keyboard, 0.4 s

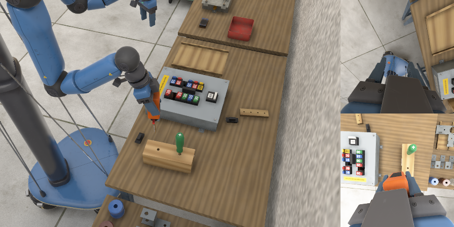R -51 840 717, 35 94 -3, -6 -1 -100, 46. L -110 936 1363, 0 100 0, 62 0 -78, 60. Base. Camera 1102, 0 78 63, 100 0 0

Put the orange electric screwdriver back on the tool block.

R> d10 f11 s49 e6 l1 x10
